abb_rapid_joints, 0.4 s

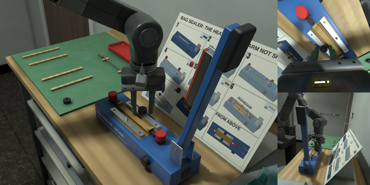R joints -76 51 68 0 61 -73, 269 560 81, 0 0 -100, -52 -86 0, 34. Torso joints 472. Base. Camera 816 198 571, -70 45 -55, 53 85 1
MoveAbsJ [-75.7,50.6,68.4,0.1,60.8,-73.2], vmax, fine, tool0;
g_MoveTo 34.2;
Set_torso [472.1];
Set_base [0.0,0.0,0.0];

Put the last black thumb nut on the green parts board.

MoveAbsJ [-75.8,50.6,68.4,-0.1,60.9,-23.4], vmax, fine, tool0;
